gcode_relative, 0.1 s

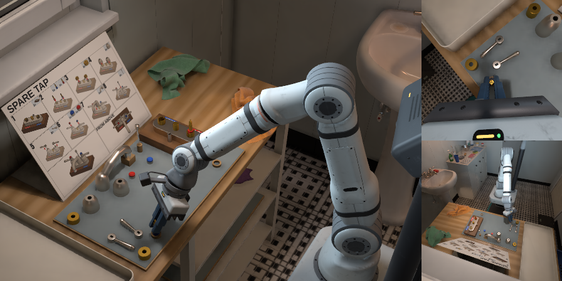R 495 223 48, 24 36 -90, 82 -57 0, 9. Base. Camera -123 968 1215, 39 -63 -67, -84 -54 1

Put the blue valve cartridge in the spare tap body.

G91 G1 X0.4 Y-0.7 Z8.4 A0.0 B0.0 C-0.5 S0.0
